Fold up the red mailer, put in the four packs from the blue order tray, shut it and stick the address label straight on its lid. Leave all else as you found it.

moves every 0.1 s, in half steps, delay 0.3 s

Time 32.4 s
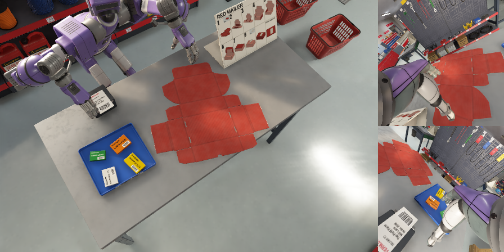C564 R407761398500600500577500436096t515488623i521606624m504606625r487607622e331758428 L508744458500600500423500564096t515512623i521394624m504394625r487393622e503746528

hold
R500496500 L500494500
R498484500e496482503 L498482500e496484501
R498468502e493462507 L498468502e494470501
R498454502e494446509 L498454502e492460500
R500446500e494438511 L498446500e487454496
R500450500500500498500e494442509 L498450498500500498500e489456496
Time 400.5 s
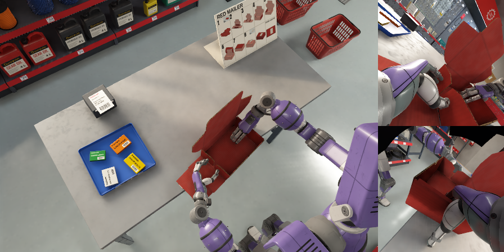C564 R587807390497600498429496430096t515488623i521604625m504606625r488607622e660768365 L545800345569517570572500430052t515486624i521419626m504419625r488419622e577794237

Rm498500502 L508500509
L508502511
L508502511
L508502509i500501500
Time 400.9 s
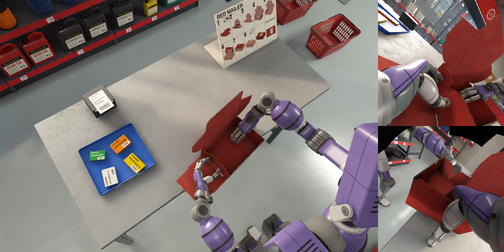C564 R587807390497600498429496430096t515488623i521604625m504606625r488607622e660768365 L546800347569517570572500430052t515486625i521419625m504419625r488419622e577794238

L510500508
Rm498501502 L510500508i501500501
L509502506t500500499
L509502506
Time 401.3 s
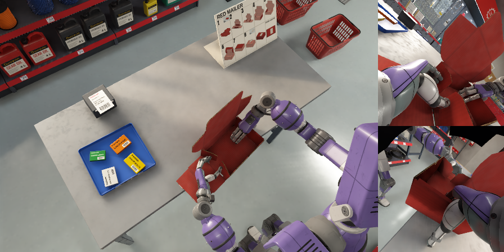C564 R587807390496600498429496430096t515488623i521604625m504606625r488607622e660768365 L548800348569517571572500430052t515486625i520420625m504419625r488419622e578794239

Lt500501499
R500520498
Rm498501501
Lt500501501
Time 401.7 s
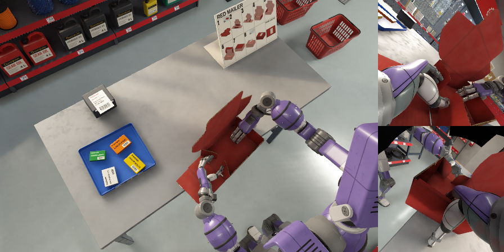C564 R587807390496600498429496430096t515488623i521604625m504606626r488607622e660768365 L550800349569517570572500430051t515486624i521420626m504419625r488419622e579795239

hold
L493502495t500502501
L487502486
L477502476i499499500
L471500469
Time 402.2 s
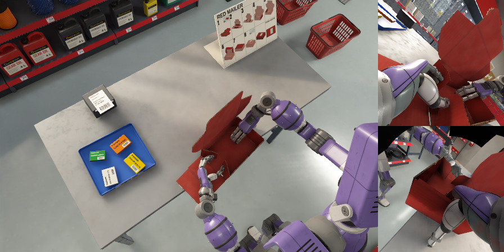C564 R587807390496600498429496430096t515488623i521604625m504606626r488607622e660768365 L551800349569517570572500430052t515486624i521420626m504419625r488419622e579795239

L467500466
Rm498501500 L464502464500502500500t500500499
L464502464t500499500
L466500462t500499500i501500500
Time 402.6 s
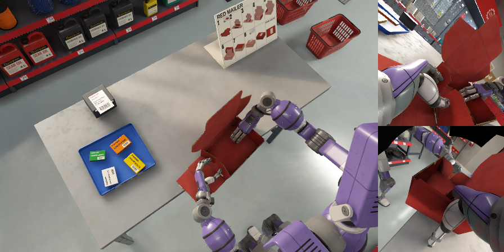C564 R587807390497600498429496430096t515488623i521604625m504606626r488607622e660768365 L547800345569517571572500430053t515487625i521420626m504419625r488419622e578794236

Rm498501501 L470500461
L472502461
Rm498501502 L472502461
L472502461
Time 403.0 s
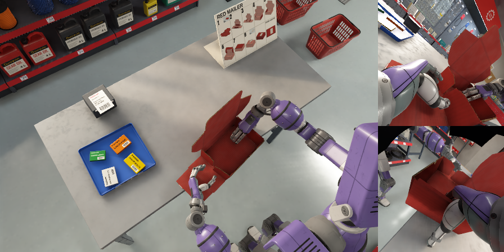C564 R587807390497600498429496430096t515488623i521604625m504606625r488607622e660768365 L540799336569517570571500430053t515487625i521419626m504419625r488419622e575792232

L474502460
L476502460
L476502460
L475502458
